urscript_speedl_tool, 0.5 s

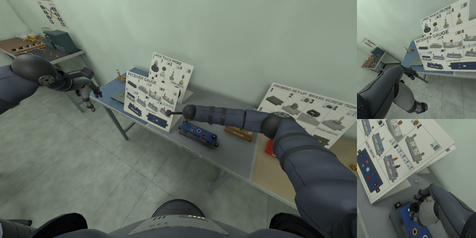R 43 578 472, 1 100 2, 2 -2 100, 20, tips 15 28 124, 24 63 126, 6 64 125, -10 43 56, -22 42 51. L -360 346 391, 0 100 0, 17 0 -99, 73, tips 15 -3 125, 24 -91 126, 6 -91 126, -10 -40 66, -21 -39 59. Base. Head 0 50. Camera 679, 0 77 64, 100 0 0

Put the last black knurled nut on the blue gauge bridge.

speedl(in_tool([0.003, 0.000, 0.018, 0.00, 0.00, 0.16]), a=5) # right
rq_move(239) # right
set_thumb([0.000, 0.000, 0.000]) # right
set_index([0.000, 0.000, 0.000]) # right
set_middle([0.000, 0.000, 0.000]) # right
set_ring([0.000, 0.000, 0.000]) # right
set_little([0.000, 0.000, 0.000]) # right
speedl(in_tool([0.000, 0.000, 0.000, 0.00, 0.00, 0.00]), a=5) # left
rq_move(60) # left
set_thumb([0.000, 0.000, 0.000]) # left
set_index([0.000, 0.000, 0.000]) # left
set_middle([0.000, 0.000, 0.000]) # left
set_ring([0.000, 0.000, 0.000]) # left
set_little([0.000, 0.000, 0.000]) # left
set_base([0.000, 0.000, 0.000])
set_head([0.00, 0.00])
